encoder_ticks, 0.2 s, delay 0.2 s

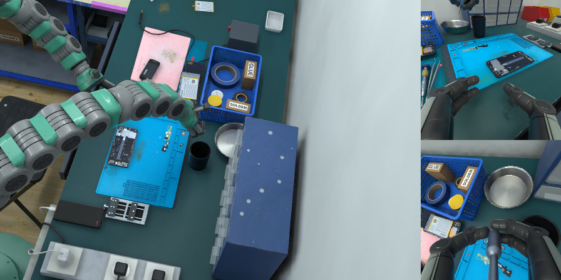R joints -24 20 1 12 -8 13 125, 873 107 124, 54 14 -83, -7 -98 -21, 1, tips 0 -10 130, 12 7 131, -12 11 131. L joints 17 15 30 26 21 15 -43, 611 279 51, 47 -72 -52, -84 -54 0, 40, tips 0 29 145, 12 -28 146, -12 -28 147. Camera 455 -762 1531, 26 48 -84, 95 -29 13
1775,2279,2056,2180,1954,2198,3467,1,0,-10,130,12,7,131,-12,11,131,2241,2218,2386,2347,2287,2213,1558,40,0,29,145,12,-28,146,-12,-28,147

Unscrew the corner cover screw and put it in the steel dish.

1720,2289,2054,2138,1985,2312,3690,0,0,-6,128,12,4,130,-12,8,130,2241,2218,2386,2348,2287,2213,1558,40,0,29,145,12,-28,146,-12,-28,147
